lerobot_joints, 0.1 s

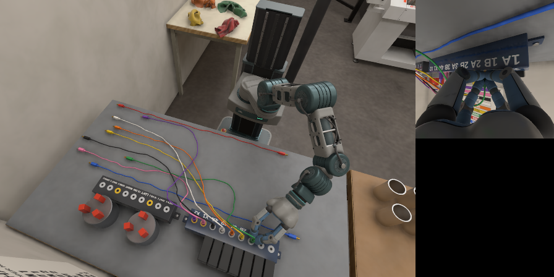R joints -41 3 44 85 52 10 -9, 756 232 72, 77 -39 -51, 64 47 61, 7, tips 0 -12 157, 12 0 158, 0 14 158, -14 0 158. Torso joints 514. Base. Camera 929 117 806, -52 -22 -83, -42 91 2
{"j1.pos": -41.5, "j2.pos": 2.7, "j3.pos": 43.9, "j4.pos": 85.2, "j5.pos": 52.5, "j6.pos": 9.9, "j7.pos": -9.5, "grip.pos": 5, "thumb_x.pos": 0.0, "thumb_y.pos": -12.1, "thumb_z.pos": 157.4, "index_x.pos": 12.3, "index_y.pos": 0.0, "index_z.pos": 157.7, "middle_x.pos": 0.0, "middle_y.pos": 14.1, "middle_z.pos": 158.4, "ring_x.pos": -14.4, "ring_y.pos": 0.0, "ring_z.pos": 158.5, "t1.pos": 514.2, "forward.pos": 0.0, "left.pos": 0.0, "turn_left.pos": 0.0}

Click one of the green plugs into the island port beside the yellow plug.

{"j1.pos": -41.1, "j2.pos": 2.8, "j3.pos": 44.7, "j4.pos": 84.9, "j5.pos": 51.1, "j6.pos": 10.9, "j7.pos": -9.3, "grip.pos": 0, "thumb_x.pos": 0.0, "thumb_y.pos": -12.4, "thumb_z.pos": 157.1, "index_x.pos": 12.9, "index_y.pos": 0.0, "index_z.pos": 157.6, "middle_x.pos": 0.0, "middle_y.pos": -14.8, "middle_z.pos": 138.5, "ring_x.pos": 16.6, "ring_y.pos": 0.0, "ring_z.pos": 137.5, "t1.pos": 513.8, "forward.pos": 0.0, "left.pos": 0.0, "turn_left.pos": 0.0}
